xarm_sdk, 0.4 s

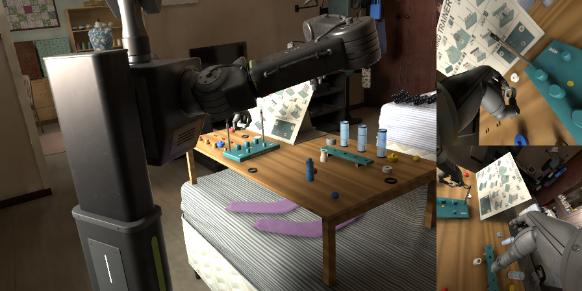R 538 -281 483, 0 0 -100, 94 34 0, 81, tips 13 -10 103, 18 89 104, 3 89 105, -11 90 102, -24 88 86. L 608 41 290, 7 16 -99, -93 37 0, 12, tips 15 -22 90, 14 -55 92, 5 -37 53, -9 -36 47, -18 -35 43. Base. Camera -618 -662 698, 79 53 -31, 53 -84 -10
right.set_servo_cartesian([538.0, -280.6, 483.2, -179.9, -0.2, 109.7])
right.set_gripper_position(850)
right.move_thumb(12.6, -10.3, 103.3)
right.move_index(17.7, 89.0, 104.3)
right.move_middle(3.3, 89.5, 105.3)
right.move_ring(-10.5, 89.9, 102.2)
right.move_little(-23.7, 87.8, 85.8)
left.set_servo_cartesian([607.6, 40.9, 290.5, -179.9, 9.9, -111.5])
left.set_gripper_position(123)
left.move_thumb(14.7, -22.1, 90.3)
left.move_index(14.4, -55.4, 91.7)
left.move_middle(5.2, -37.3, 53.4)
left.move_ring(-8.9, -36.1, 47.5)
left.move_little(-18.2, -34.9, 43.3)
base.move(0.0, 0.0, 0.0)

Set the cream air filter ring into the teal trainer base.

right.set_servo_cartesian([538.0, -280.6, 483.3, -179.9, -0.2, 109.6])
left.set_servo_cartesian([518.0, -24.7, 302.3, -179.9, 9.9, -113.0])
left.set_gripper_position(0)
left.move_thumb(14.7, -27.0, 88.3)
left.move_index(15.4, -49.2, 89.4)
left.move_middle(5.2, -37.3, 54.0)
left.move_ring(-8.6, -35.9, 47.7)
left.move_little(-17.8, -34.9, 43.2)
base.move(0.0, 0.1, 0.0)
